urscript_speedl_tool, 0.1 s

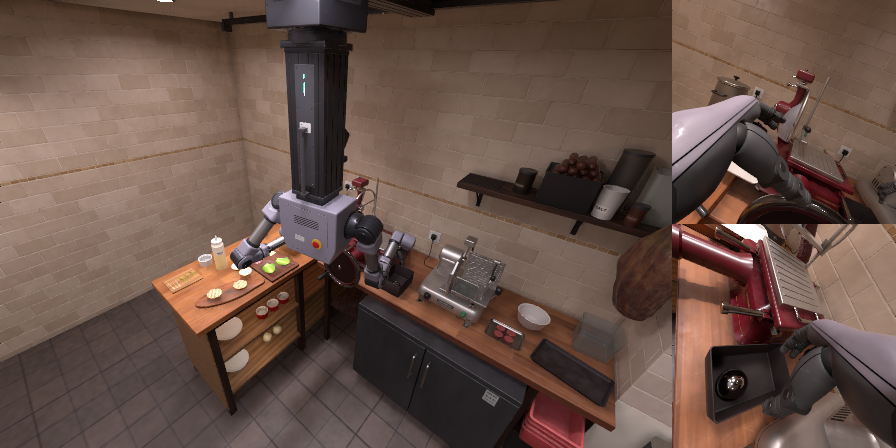R 433 1063 1387, 15 99 -8, -11 10 99, 73, tips 15 4 125, 25 91 125, 5 94 125, -15 93 122, -38 92 108. L -71 898 1492, 91 41 9, -4 30 -95, 96, tips 15 12 123, 26 -105 124, 5 -106 125, -16 -106 122, -40 -102 103. Base. Camera 2211, 1 50 86, 100 -3 0

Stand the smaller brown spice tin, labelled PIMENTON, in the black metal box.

speedl(in_tool([-0.103, -0.008, -0.220, -0.03, -0.14, 0.25]), a=5) # right
rq_move(54) # right
set_thumb([0.001, -0.011, 0.001]) # right
set_index([-0.001, 0.009, 0.000]) # right
set_middle([0.000, 0.000, 0.000]) # right
set_ring([0.000, 0.000, 0.000]) # right
set_little([0.000, 0.000, 0.000]) # right
speedl(in_tool([0.000, 0.000, 0.000, 0.00, 0.00, 0.00]), a=5) # left
rq_move(0) # left
set_thumb([0.000, 0.000, 0.000]) # left
set_index([0.000, 0.000, 0.000]) # left
set_middle([0.000, 0.000, 0.000]) # left
set_ring([0.000, 0.000, 0.000]) # left
set_little([0.000, 0.000, 0.000]) # left
set_base([0.000, 0.000, 0.00])
